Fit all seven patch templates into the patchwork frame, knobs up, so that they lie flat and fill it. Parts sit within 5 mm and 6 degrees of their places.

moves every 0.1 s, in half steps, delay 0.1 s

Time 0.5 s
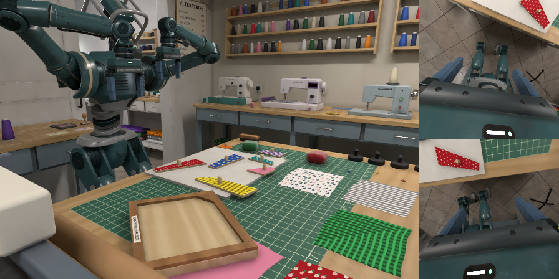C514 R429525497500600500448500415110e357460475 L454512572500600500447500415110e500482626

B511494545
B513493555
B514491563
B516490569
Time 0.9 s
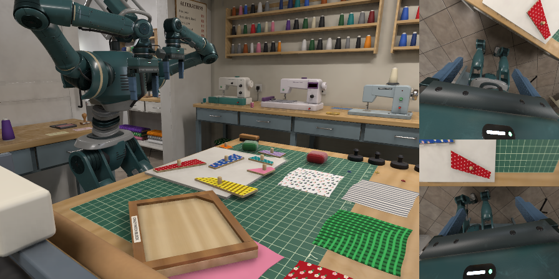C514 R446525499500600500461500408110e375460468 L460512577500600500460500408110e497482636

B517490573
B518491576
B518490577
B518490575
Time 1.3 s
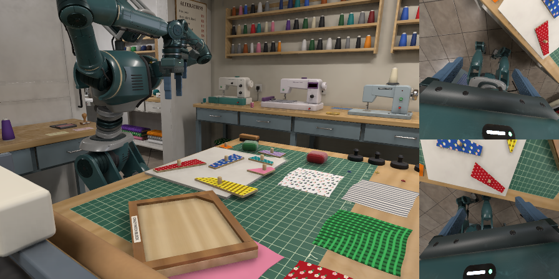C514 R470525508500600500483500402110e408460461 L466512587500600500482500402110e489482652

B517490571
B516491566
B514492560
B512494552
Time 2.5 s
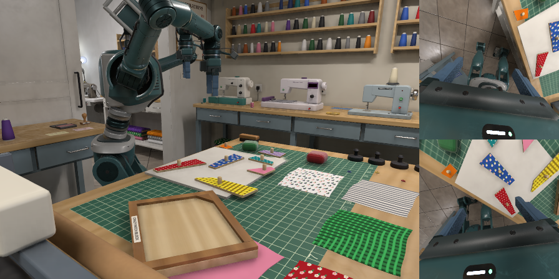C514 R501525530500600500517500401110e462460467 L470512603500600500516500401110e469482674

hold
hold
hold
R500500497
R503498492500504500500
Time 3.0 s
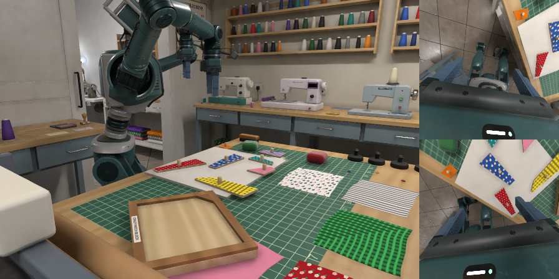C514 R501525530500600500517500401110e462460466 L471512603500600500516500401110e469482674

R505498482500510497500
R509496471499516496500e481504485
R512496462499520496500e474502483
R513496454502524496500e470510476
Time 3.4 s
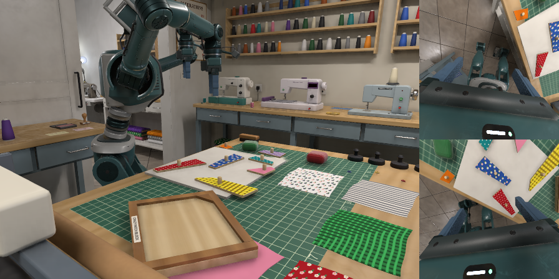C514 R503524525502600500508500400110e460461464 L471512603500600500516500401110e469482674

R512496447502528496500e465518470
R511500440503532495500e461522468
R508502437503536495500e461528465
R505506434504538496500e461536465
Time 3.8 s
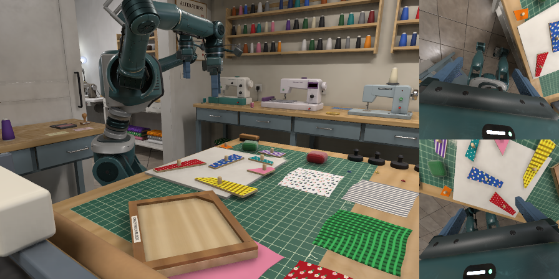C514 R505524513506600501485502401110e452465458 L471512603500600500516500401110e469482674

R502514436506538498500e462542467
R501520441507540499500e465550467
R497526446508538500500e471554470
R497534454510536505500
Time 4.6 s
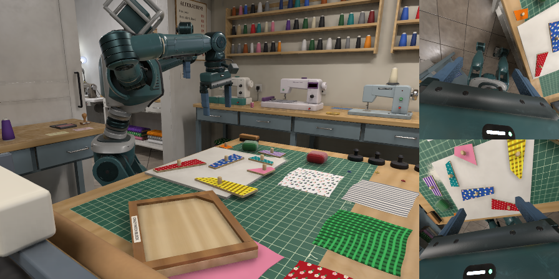C514 R505537493505599512436513424110e440489444 L471512603500600500516500401110e469482674

R505546514507518507500e526566496
R510546526505514509500
R511542533502512509500e544558507
R512536538500508506500e545544511
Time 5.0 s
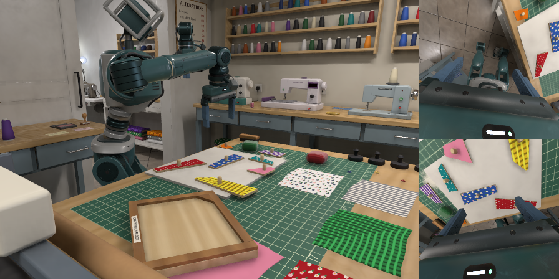C514 R506546496501599516426512433110e445505444 L471512603500600500516500401110e469482674

R513528542498504504500e546534515
R515522543496504504500e549530518
R515520541491502502500e551518521
R515516538490500501500e550508523
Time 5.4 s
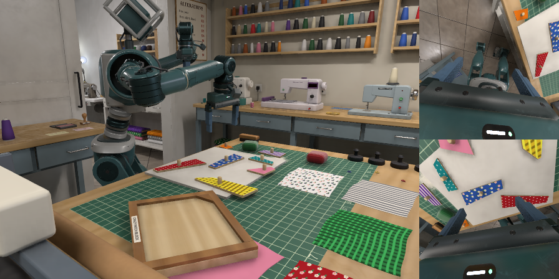C514 R509553505498599514423507437110e456513447 L471512603500600500516500401110e469482674

R514510533492500500500e545504524
R511506530492500500500e536504519
R510504526490500498500e534502520
R509502522492500497500e529498517
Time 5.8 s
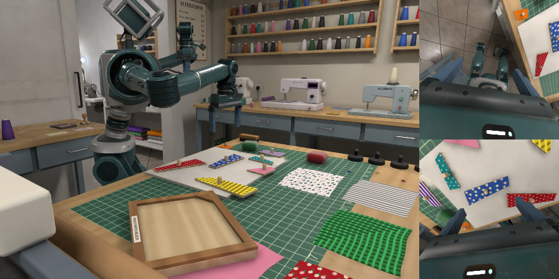C514 R512555513498600506423502437110e466515452 L471512603500600500516500401110e469482674

R507502517492498497500e523492511
R506500513
R504498507496500498500
hold
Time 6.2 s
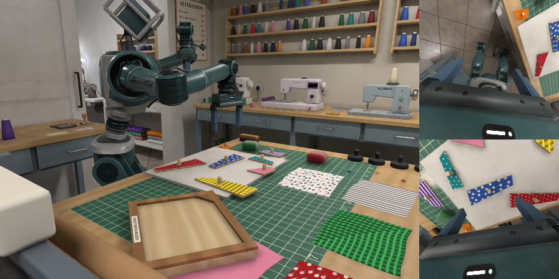C514 R514555517500600501423500436110e471514455 L471512603500600500516500401110e469482674

hold
R500500500
hold
R500504500500500500460
R500516500500500500460
R500532500500500500460
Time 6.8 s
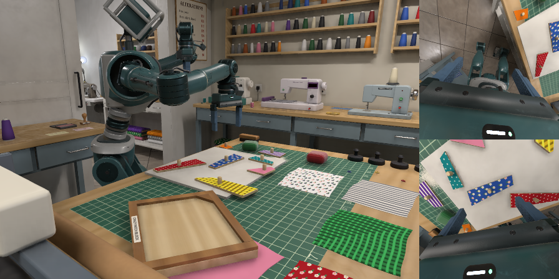C514 R514556517500600500423500436108e472514456 L471512603500600500516500401110e469482674

R500554500503500500460
R501566499501500499460
R500564500500500500460
R501552501500500500461
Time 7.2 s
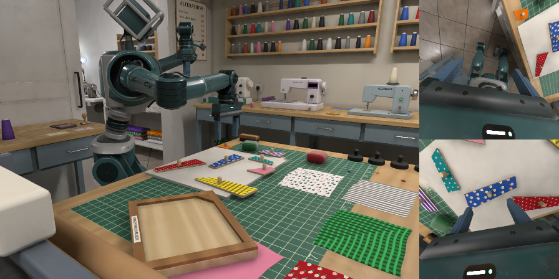C514 R514566517500600500423500436072e471517455 L471512603500600500516500401110e469482674

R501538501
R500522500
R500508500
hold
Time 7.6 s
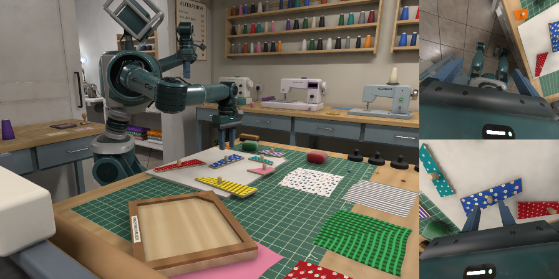C514 R514575517500600500423500436040e470519456 L471512603500600500516500401110e469482674

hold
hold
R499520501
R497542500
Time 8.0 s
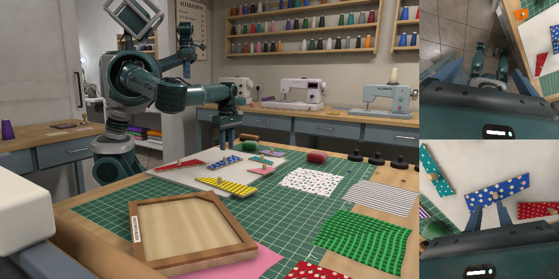C514 R514575517500600500423500436033e470519455 L471512603500600500516500401110e469482674

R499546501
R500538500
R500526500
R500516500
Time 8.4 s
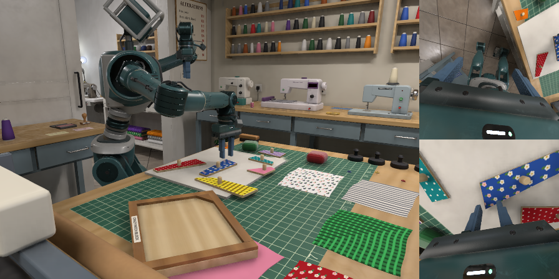C514 R514584517500600500423500436033e470522456 L471512603500600500516500401110e469482674

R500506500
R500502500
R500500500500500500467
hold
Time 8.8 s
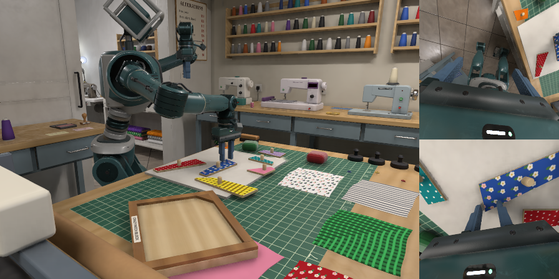C514 R514586517500600500423500436033e470523456 L471512603500600500516500401110e469482674

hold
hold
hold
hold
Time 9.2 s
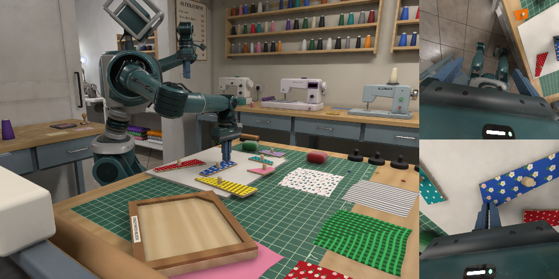C514 R514586517500600500423500436001e470523456 L471512603500600500516500401110e469482674

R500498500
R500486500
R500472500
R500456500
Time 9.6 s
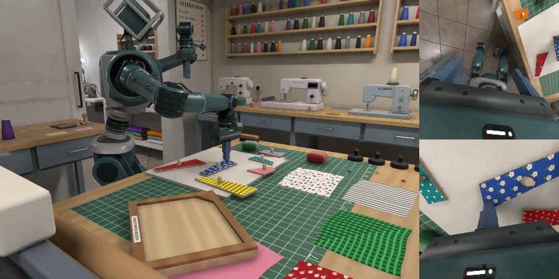C514 R514585517500600500423500436000e470522456 L471512603500600500516500401110e469482674

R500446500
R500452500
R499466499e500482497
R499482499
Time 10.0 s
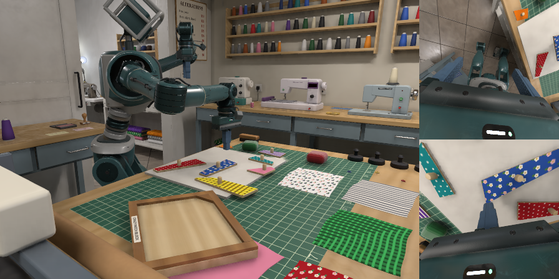C514 R514575517500600500423500436000e470520455 L471512603500600500516500401110e469482674

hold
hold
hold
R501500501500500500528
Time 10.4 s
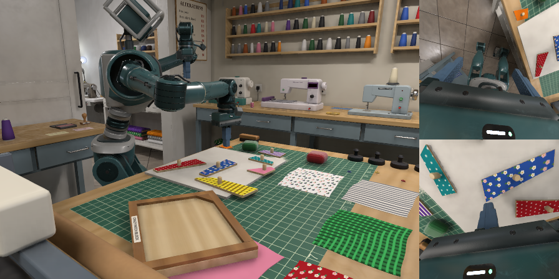C514 R514573517500600500423500436000e470518455 L471512603500600500516500401110e469482674

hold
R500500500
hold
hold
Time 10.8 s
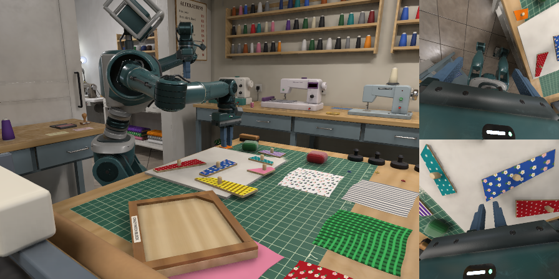C514 R514573517500600500423500436023e470518455 L471512603500600500516500401110e469482674

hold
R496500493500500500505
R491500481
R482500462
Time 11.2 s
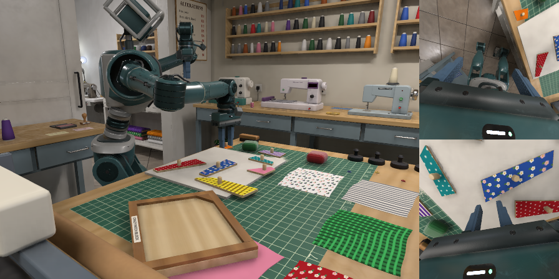C514 R514573516500600500423500436032e470518455 L471512603500600500516500401110e469482674

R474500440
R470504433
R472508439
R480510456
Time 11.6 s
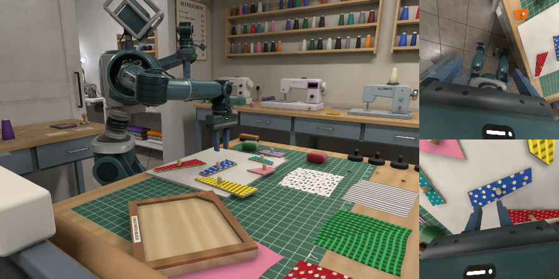C514 R508573503500600500423500436033e459513448 L471512603500600500516500401110e469482674

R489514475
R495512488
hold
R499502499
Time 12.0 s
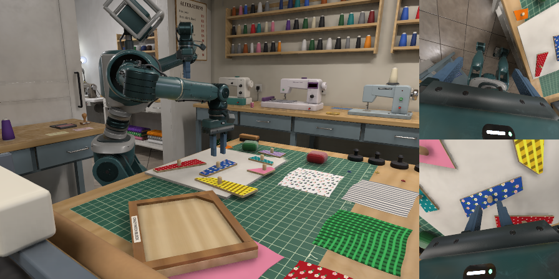C514 R506576498500600500423500436033e452511446 L471512603500600500516500401110e469482674

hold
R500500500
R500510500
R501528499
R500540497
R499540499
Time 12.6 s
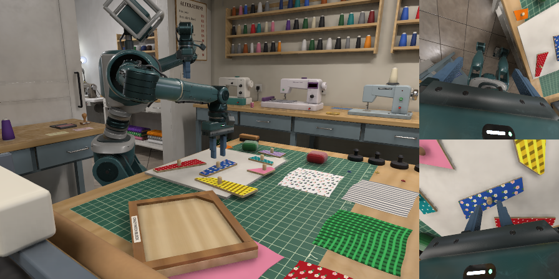C514 R505579498500600500423500436033e452511446 L471512603500600500516500401110e469482674

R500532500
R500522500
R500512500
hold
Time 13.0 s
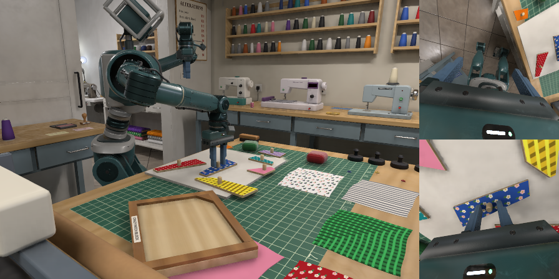C514 R505585498500600500423500436033e453513446 L471512603500600500516500401110e469482674

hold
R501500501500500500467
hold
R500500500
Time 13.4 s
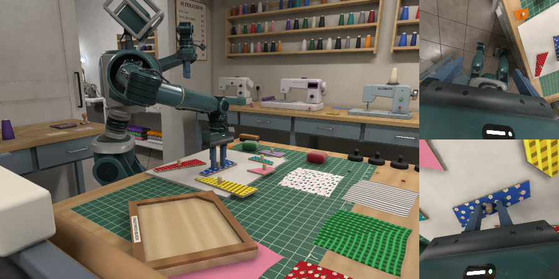C514 R505586498500600500423500436029e454513446 L471512603500600500516500401110e469482674

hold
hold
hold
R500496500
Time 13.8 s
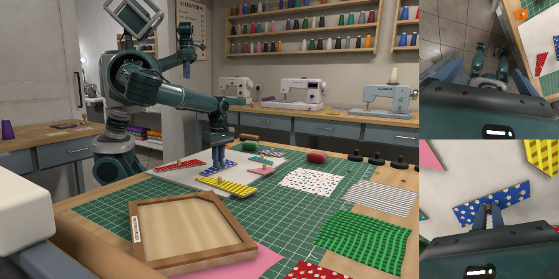C514 R505586498500600500423500436013e454513446 L471512603500600500516500401110e469482674

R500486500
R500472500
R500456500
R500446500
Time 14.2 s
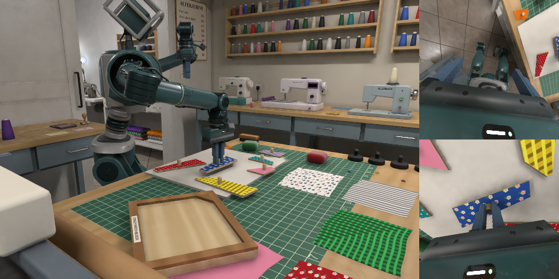C514 R505583498500600500423500436013e453512446 L471512603500600500516500401110e469482674

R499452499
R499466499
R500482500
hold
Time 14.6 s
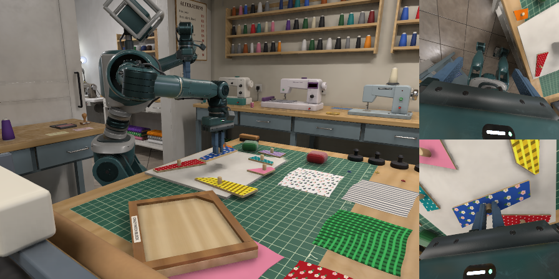C514 R505573498500600500423500436013e452510445 L471512603500600500516500401110e469482674

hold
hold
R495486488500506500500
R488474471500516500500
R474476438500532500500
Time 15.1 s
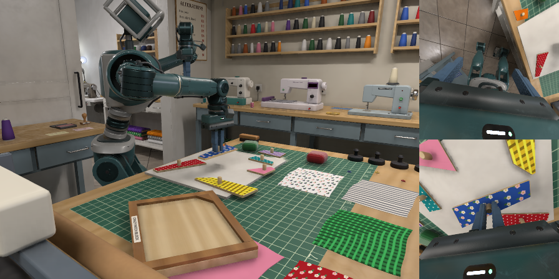C514 R505570496500600500421500439013e451509445 L471512603500600500516500401110e469482674

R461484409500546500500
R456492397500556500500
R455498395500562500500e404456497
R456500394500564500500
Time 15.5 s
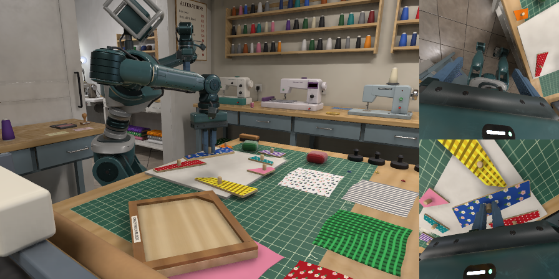C514 R496568476500600500404500472013e433500442 L471512603500600500516500401110e469482674

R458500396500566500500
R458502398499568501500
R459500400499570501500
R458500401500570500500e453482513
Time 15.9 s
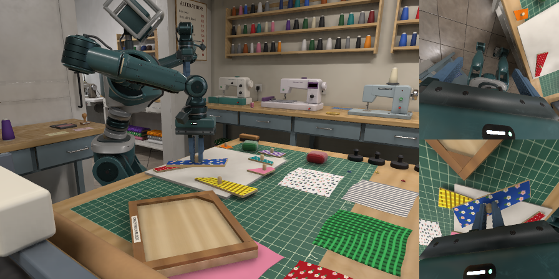C514 R487568453500600500403500523013e416492444 L471512603500600500516500401110e469482674

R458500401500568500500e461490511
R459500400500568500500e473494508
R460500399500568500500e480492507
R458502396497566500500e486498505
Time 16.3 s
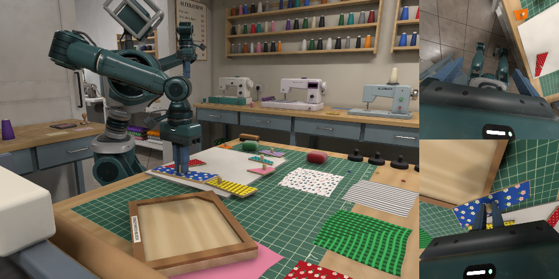C514 R477568431500600500428500569013e408489446 L471512603500600500516500401110e469482674

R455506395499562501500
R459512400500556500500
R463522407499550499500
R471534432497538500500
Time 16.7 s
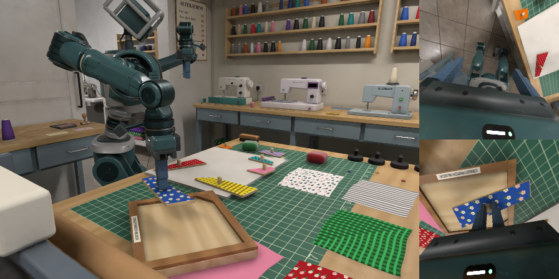C514 R468570409500600500467500594013e407489446 L471512603500600500516500401110e469482674

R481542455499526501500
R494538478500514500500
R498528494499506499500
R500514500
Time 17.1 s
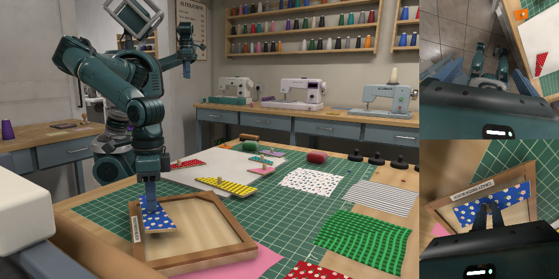C514 R464577400500600500483500599013e411492445 L471512603500600500516500401110e469482674

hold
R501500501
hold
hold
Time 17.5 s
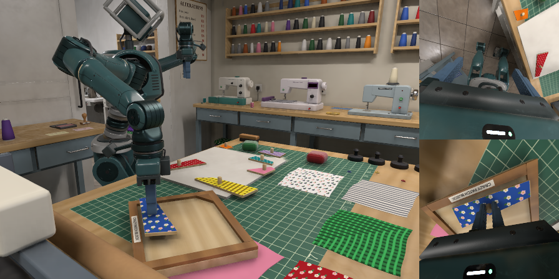C514 R464579400501600499484501599013e411493445 L471512603500600500516500401110e469482674

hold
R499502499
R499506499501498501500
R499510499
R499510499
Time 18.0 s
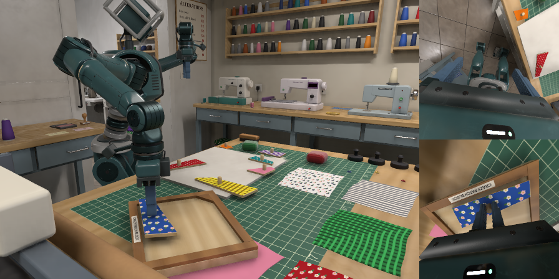C514 R464580400500600499483501599013e411493444 L471512603500600500516500401110e469482674

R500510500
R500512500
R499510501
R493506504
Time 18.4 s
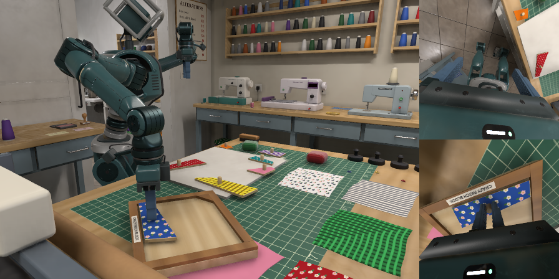C514 R464582400500600500483500599013e412494444 L471512603500600500516500401110e469482674

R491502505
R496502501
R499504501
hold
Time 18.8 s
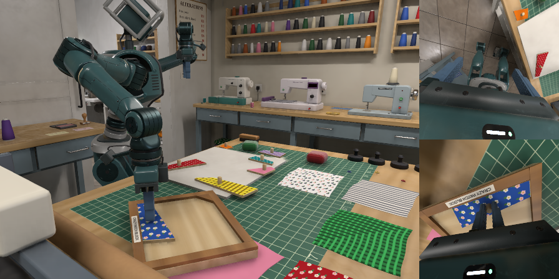C514 R463583400500600500483500599013e412494444 L471512603500600500516500401110e469482674

hold
R500500500
hold
hold
hold
R500500500500500500515
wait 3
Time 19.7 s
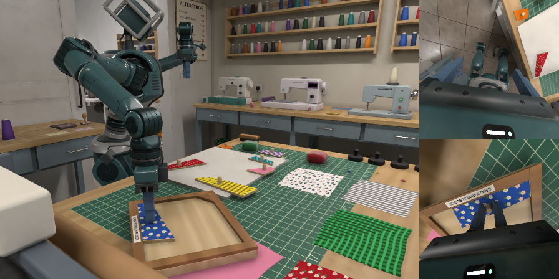C514 R463583400500600499483501599024e412494444 L471512603500600500516500401110e469482674

R500494500
R500478500
R504458507500500500505
R519440531500498500500
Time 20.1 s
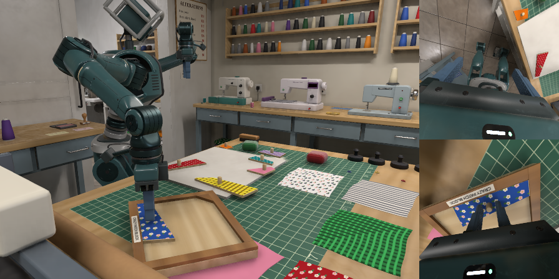C514 R463581400500600500483500599028e411493444 L471512603500600500516500401110e469482674

R538440557500496500500
R553462581500496500500
R565486597500494500500e511496498
R571496603501494501500
